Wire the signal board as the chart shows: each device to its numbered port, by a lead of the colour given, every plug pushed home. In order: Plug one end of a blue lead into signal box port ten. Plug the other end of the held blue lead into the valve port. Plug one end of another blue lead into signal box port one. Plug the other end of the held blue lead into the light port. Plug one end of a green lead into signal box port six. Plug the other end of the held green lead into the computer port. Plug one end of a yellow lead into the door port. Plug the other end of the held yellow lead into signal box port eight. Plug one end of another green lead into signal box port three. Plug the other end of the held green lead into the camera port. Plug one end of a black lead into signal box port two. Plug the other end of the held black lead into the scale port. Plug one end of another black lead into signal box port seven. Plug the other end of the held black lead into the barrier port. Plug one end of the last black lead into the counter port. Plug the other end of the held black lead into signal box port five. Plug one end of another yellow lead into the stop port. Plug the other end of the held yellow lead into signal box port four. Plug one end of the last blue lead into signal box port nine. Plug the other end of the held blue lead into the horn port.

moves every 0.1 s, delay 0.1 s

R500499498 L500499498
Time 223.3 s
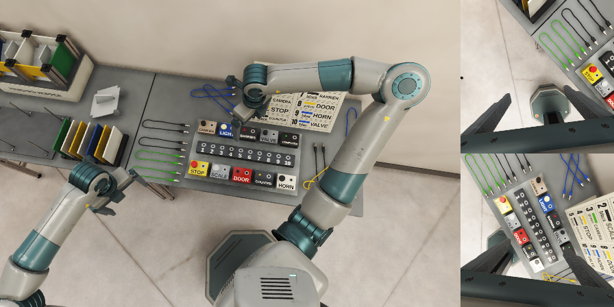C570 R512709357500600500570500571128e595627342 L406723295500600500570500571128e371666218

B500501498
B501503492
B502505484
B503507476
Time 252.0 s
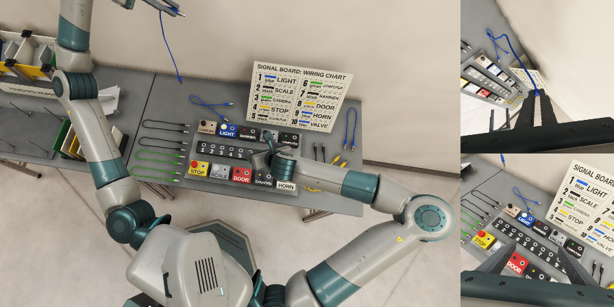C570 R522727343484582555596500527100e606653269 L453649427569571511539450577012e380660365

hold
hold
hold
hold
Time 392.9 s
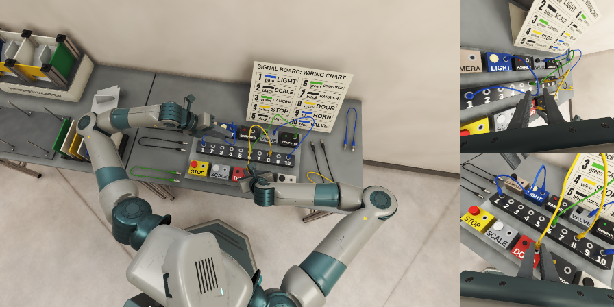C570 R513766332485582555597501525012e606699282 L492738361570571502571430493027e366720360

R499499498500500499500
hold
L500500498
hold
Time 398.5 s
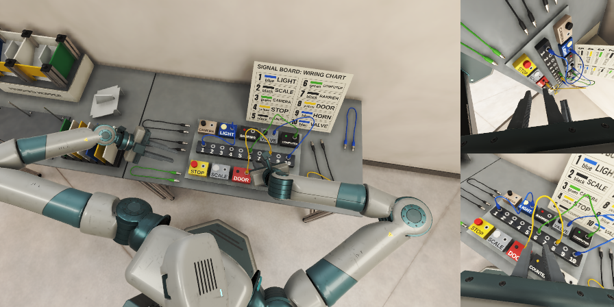C570 R524740334486582555597500525024e613679272 L437741339577563492543456579027e322666301

R540455507501500501500e518475456 L464526484480488500500
R533462506 L469532486480488500500
R526471504 L472536488480488501500
R516482502 L476540488479488501500
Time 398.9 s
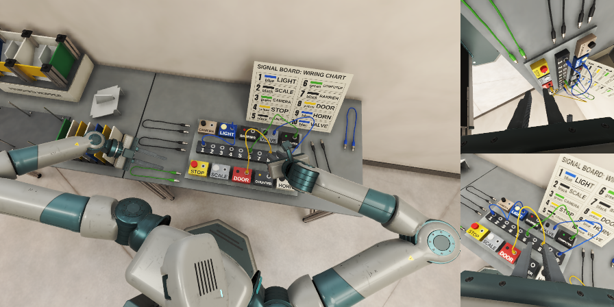C570 R537726337485582555597500525024e619670257 L426750334579560490530475592027e320665292

L478542489480489501500
L479545489483491501500
L479546490488493501500
R501499499 L482542491493496501500
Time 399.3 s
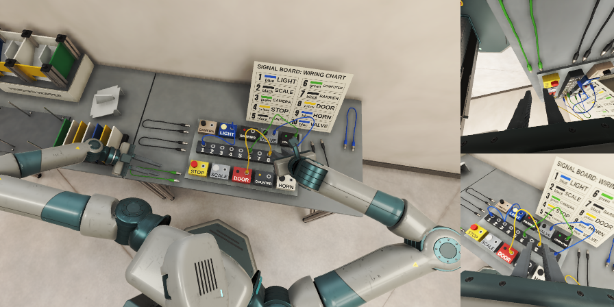C570 R539723337485582555597500525024e621668253 L419764331581557487519496598027e319668294

L485534492
L491521495
hold
hold
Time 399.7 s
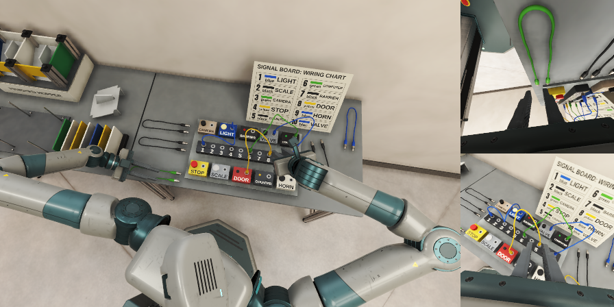C570 R540723337485582556597500525024e621668253 L414774329581557486516500599027e319673297

L500500498
hold
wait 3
R502500498 L501499499
hold
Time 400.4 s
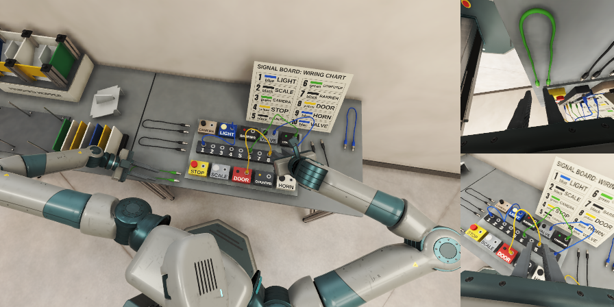C570 R540723337485582556597500525024e621668253 L414775329581558486517500599027e319673297

hold
R501499498
hold
L500499499
hold
L505501499
L513504497500499500500
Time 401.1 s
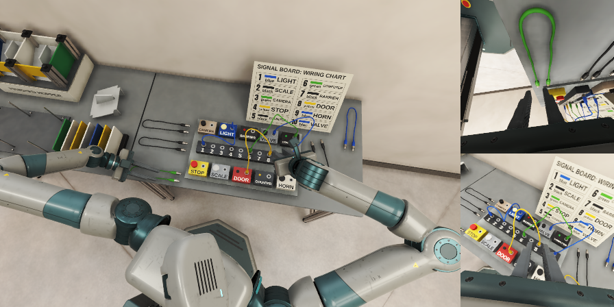C570 R540723337485582556597500525024e621668253 L414775329581558486517500599027e319674297

L526510495
L539516493500498500500
L540521492
L530525494
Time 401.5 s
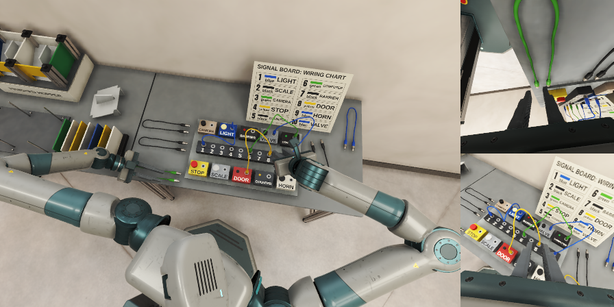C570 R540723337485582556597500525024e621668253 L421778328581557487516500599027e320677302

L516523496
L507517498
L502509498
hold
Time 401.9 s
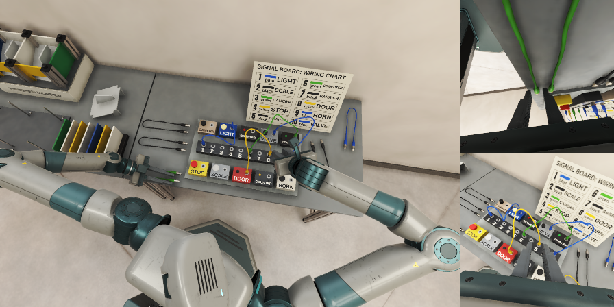C570 R540723337485582556597500525024e621668253 L428785327581557488515500599027e321684310

hold
hold
L500500499500500500472
hold
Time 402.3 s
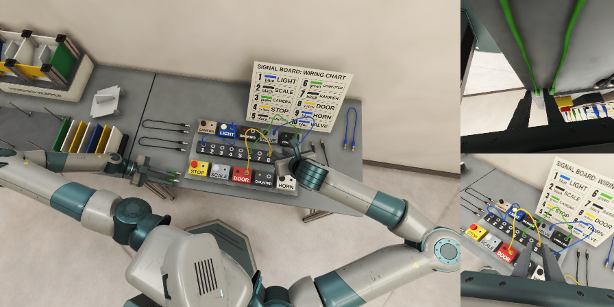C570 R540723337485582556597500525024e621668253 L429786327581557488515500599027e322685311

hold
hold
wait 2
L500492499
L500482499
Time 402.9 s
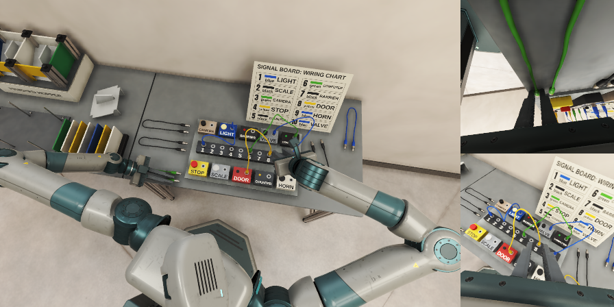C570 R540723337485582556597500525024e621668253 L429786327581557488515500599012e322685311

L501465498
L501451498
L500439497501501500500
L500432496503503501500
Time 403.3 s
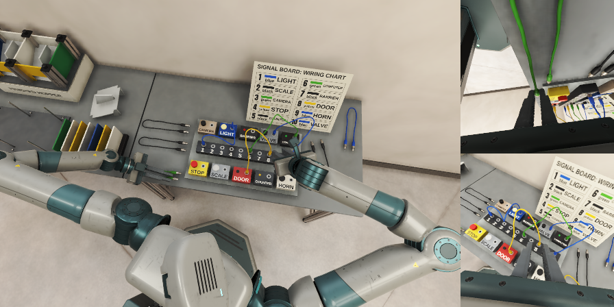C570 R540723337485582556597500525024e621668253 L429775327581558488515500599012e321679307

L500429494505506501500
L500428493506509502500
L499428492507510501500
L498428492508511501500
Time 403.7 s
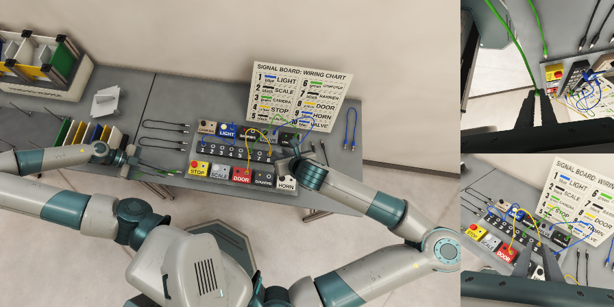C570 R540723337485582556597500525024e621668253 L428753326578560486521495598012e321663295

L498427492509511501500
L499427492509510501500
L499428492510510501500
L499428492510510501500
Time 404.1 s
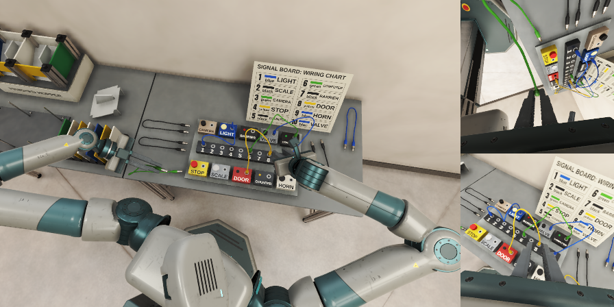C570 R540723337485582556597500525024e621668253 L428730324575564483532487594012e322653281

L499428492510510500500e503491470
L498428493510510500500e503493476
L498427493511510499500e503495481
L498427493511510499500e503496487
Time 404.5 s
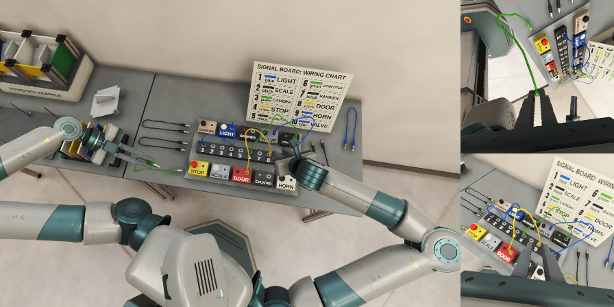C570 R540723337485582556597500525024e621668253 L427707322572568483542477588012e324649271

L500427494512510499500e503495493
L502428495512510499500e504493499
L506431496512510498500e505490505
L510434497512510498500e506487510
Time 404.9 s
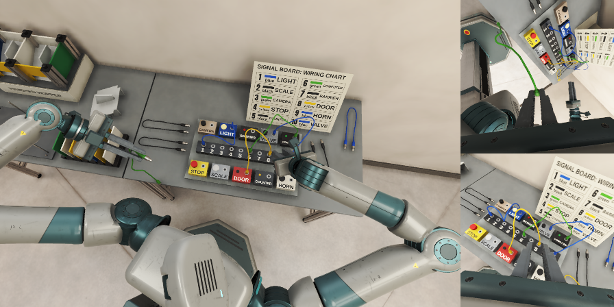C570 R540723337485582556597500525024e621668253 L427685321569570485551466579012e325646266

L515438498512510498500e508483514
L519441499513510498500e510481517
L525445501513510497500e513478519
L530449502513510496500e515476520
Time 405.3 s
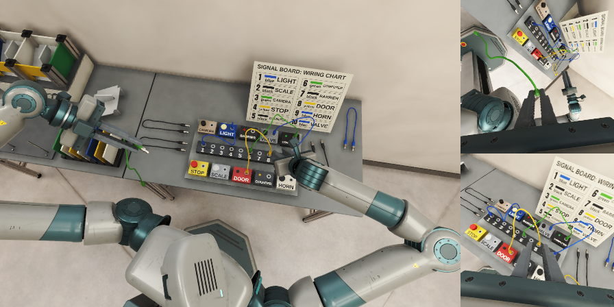C570 R540723337485582556597500525024e621668253 L431665321568572488559456568012e328640269

L536453504513509496500
L541457505513509496500e517476528
L546462506513509496500e518477534
R500499499500500500540 L550466507513509495500
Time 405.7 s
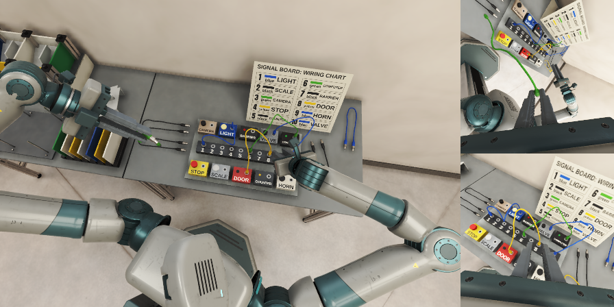C570 R540723337485582556597500525024e621668253 L442651323569572491564445554012e334631276

R498500499500500500540 L553470508513509495500
R495500500500500500540 L555473509513509494500e528474531
R491501501500499500536 L556477509513509494500e528477534
R488502502 L557481509513509494500e530478533
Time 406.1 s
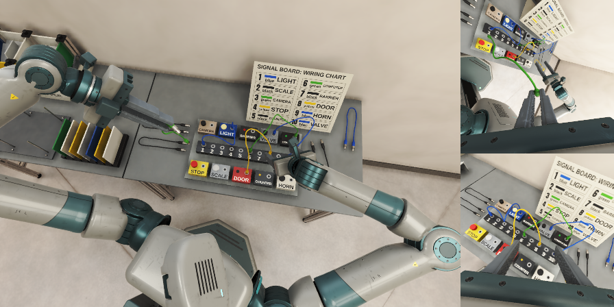C570 R539724337485582555597500525098e620668254 L459642326571570494566436539012e342622285

R486502504 L557485510512509494500e531480533
R484503504 L557489510512509494500e531483537
R483502504 L557493510512509494500e531485537
R483503504 L557496510511509493500
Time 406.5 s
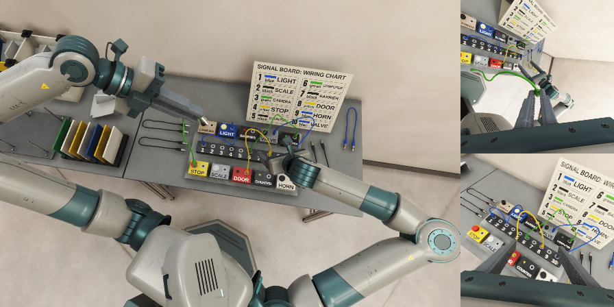C570 R535724339485582555597500526100e618668258 L478637329574567496566429523012e352615296

R483503504 L556498510511509493500
R483503504 L556499510510509493500e535491539
R483502504500499500500 L556500509510509493500e536493540
R483502504 L555501509510509493500e538495539
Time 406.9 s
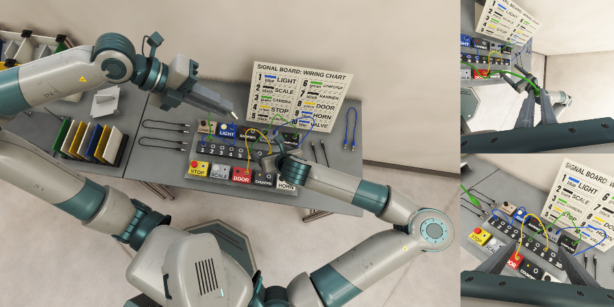C570 R529726341485582555597500526100e615668264 L496637333578563496563423507012e363610307

R483502505 L551501509509509493500e536496534
R484502504 L547500508509510493500
R487502503 L541500507508510493500
R490501502 L536500505508510493500
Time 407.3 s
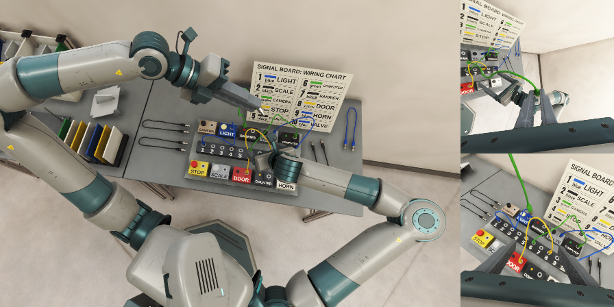C570 R524727342485582555596500527100e612667269 L513638336581558493558419493012e375609318

L531500504508509494500
L526500503507509494500
L521500502506508495500
L517499501504507495500
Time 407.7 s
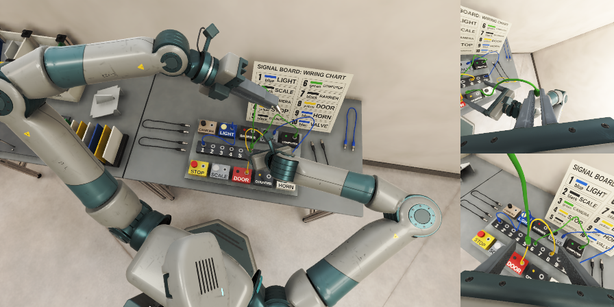C570 R522727343485582555596500527100e610667272 L523638338584554489551416480012e383610327

L511499501503506496500
L507499500
L503499499502503499500
hold
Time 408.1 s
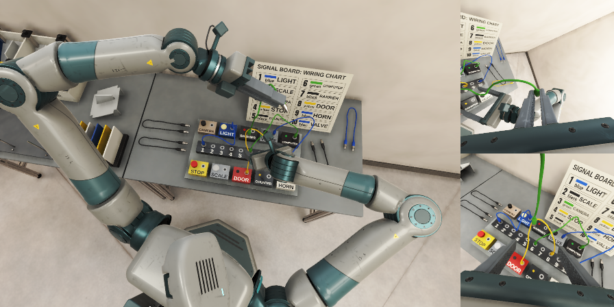C570 R522727343485582555596500527100e610667272 L527638338585551486546415475012e386613332

hold
L500499498500500500500
hold
hold
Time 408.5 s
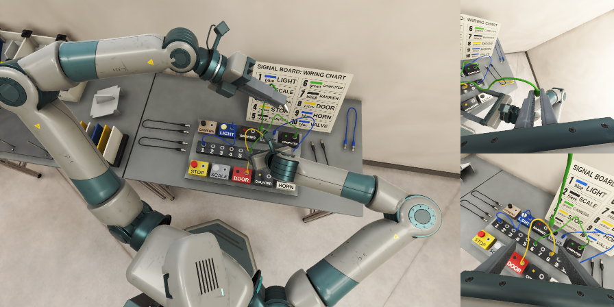C570 R522727343485582555596500527100e610667272 L527638338585551485546415473012e386613333

hold
hold
hold
hold
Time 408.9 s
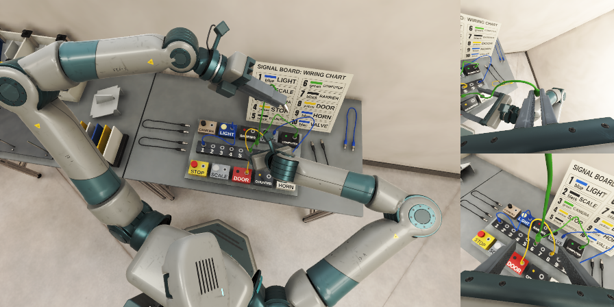C570 R522727343485582555596500527100e610667272 L527638338585551485546415474012e386613333

hold
hold
hold
hold
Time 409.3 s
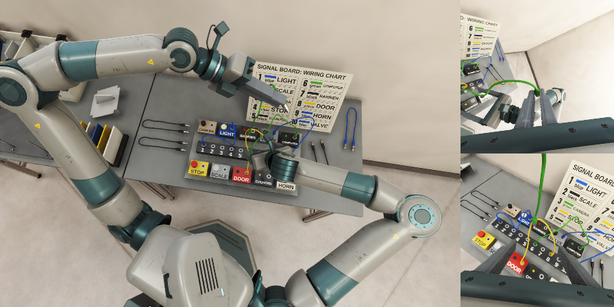C570 R522727343485582555596500527100e610667272 L527638338585551485546415474012e386613333

hold
hold
hold
hold
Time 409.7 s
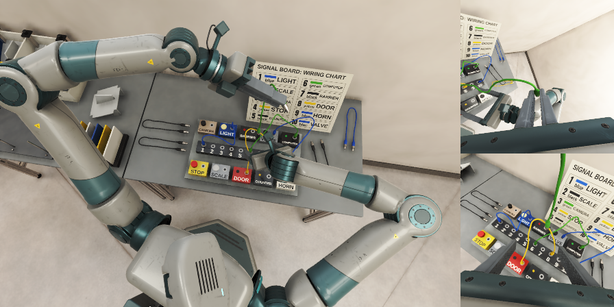C570 R522727343485582555596500527100e610667272 L527638338585551485546415474012e386613333

hold
hold
hold
hold
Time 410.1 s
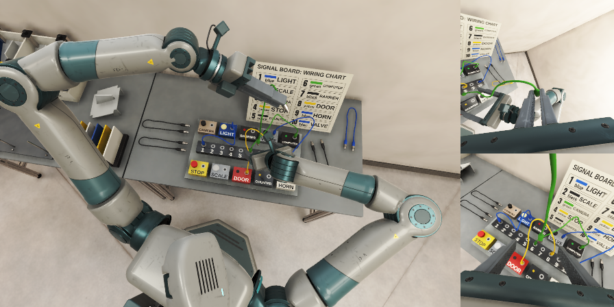C570 R522727343485582555596500527100e610667272 L527638338585551485546415474012e386613333

hold
hold
hold
hold
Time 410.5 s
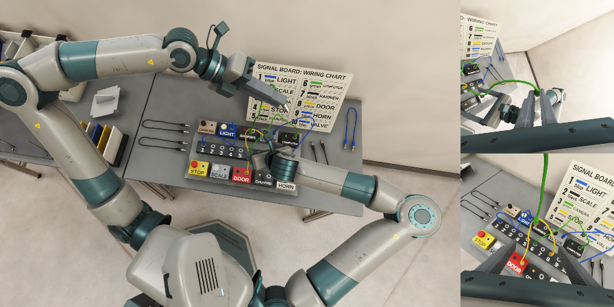C570 R522727343485582555596500527100e610667272 L527638338585551485546415474012e386613333

hold
hold
hold
hold
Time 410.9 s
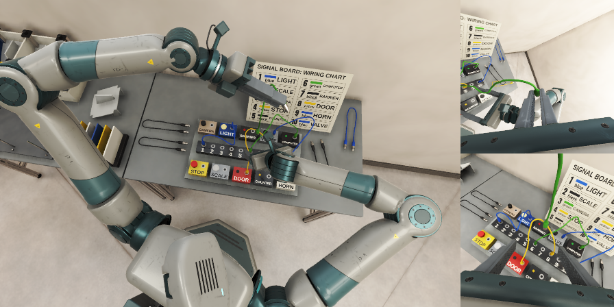C570 R522727343485582555596500527100e610667272 L527638338585551485546415474012e386613333

hold
hold
hold
hold
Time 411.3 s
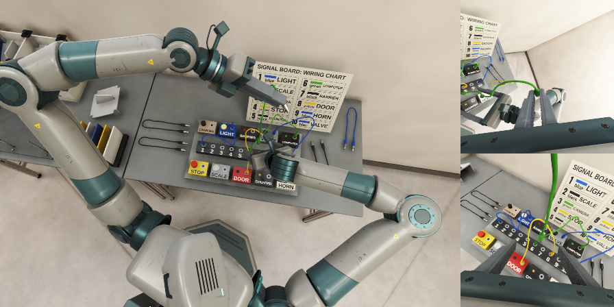C570 R522727343485582555596500527100e610667272 L527638338585551485546415474012e386613333

hold
hold
hold
hold
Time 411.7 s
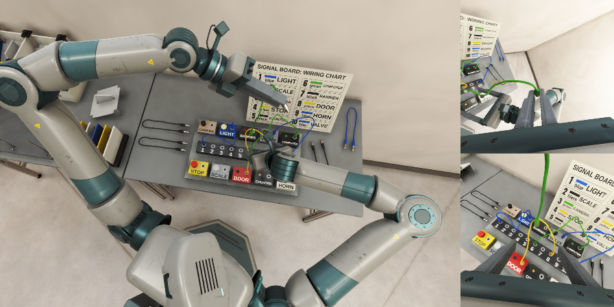C570 R522727343485582555596500527100e610667272 L527638338585551485546415474012e386613333

hold
hold
hold
hold
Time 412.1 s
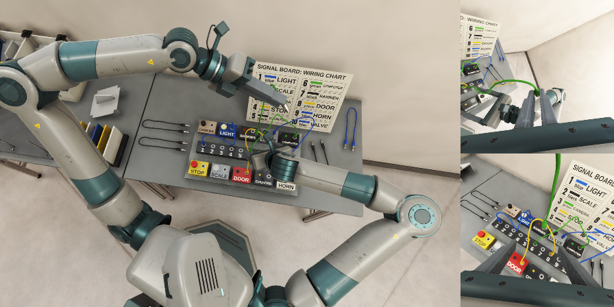C570 R522727343485582555596500527100e610667272 L527638338585551485546415474012e386613333

hold
hold
hold
hold
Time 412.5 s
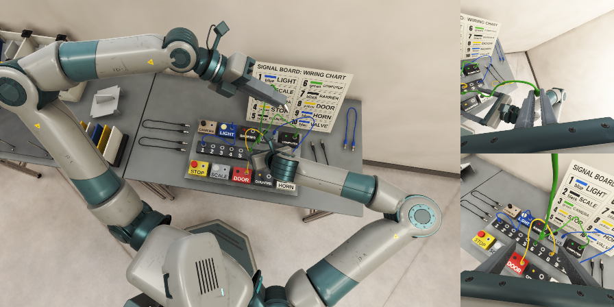C570 R522727343485582555596500527100e610667272 L527638338585551485546415474012e386613333

hold
hold
hold
hold
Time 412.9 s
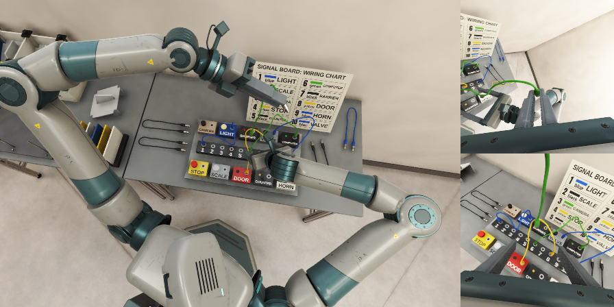C570 R522727343485582555596500527100e610667272 L527638338585551485546415474012e386613333

hold
hold
hold
hold
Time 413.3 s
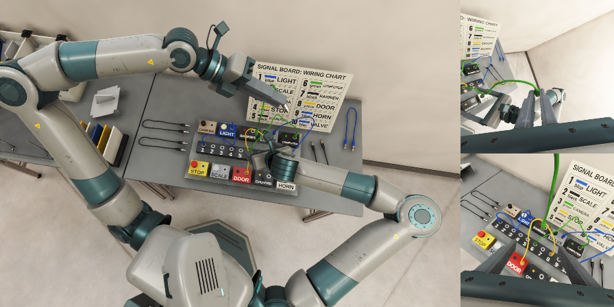C570 R522727343485582555596500527100e610667272 L527638338585551485546415474012e386613333

hold
hold
hold
hold
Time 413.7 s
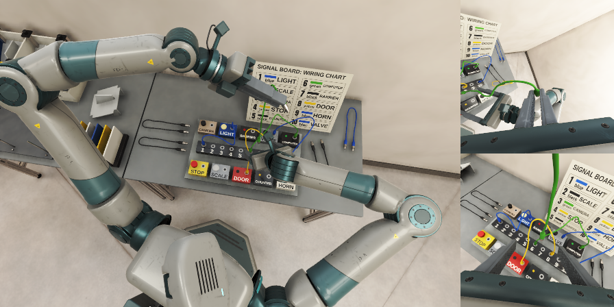C570 R522727343485582555596500527100e610667272 L527638338585551485546415474012e386613333

hold
hold
hold
hold
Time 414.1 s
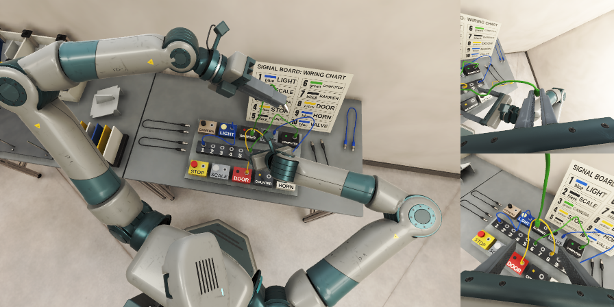C570 R522727343485582555596500527100e610667272 L527638338585551485546415474012e386613333

hold
hold
hold
hold
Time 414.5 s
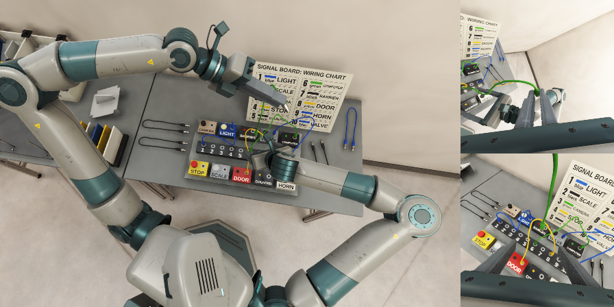C570 R522727343485582555596500527100e610667272 L527638338585551485546415474012e386613333

hold
hold
hold
hold
